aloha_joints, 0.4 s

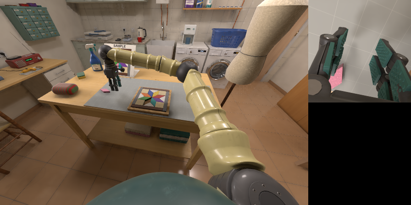R joints 97 24 94 82 -84 -98 -3, 835 -18 947, -1 0 -100, -87 49 1, 48. Torso joints 503. Base. Head -22 41. Camera 128 -32 1359, 70 -28 -66, -38 -93 0
[1.687, 0.422, 1.646, 1.425, -1.472, -1.715, -0.046, 0.42, 0.503, 0.000, 0.000, 0.000, -0.387, 0.720]

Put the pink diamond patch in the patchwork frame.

[1.687, 0.234, 1.629, 1.148, -1.504, -1.696, -0.018, 0.42, 0.503, 0.000, 0.000, 0.000, -0.387, 0.720]
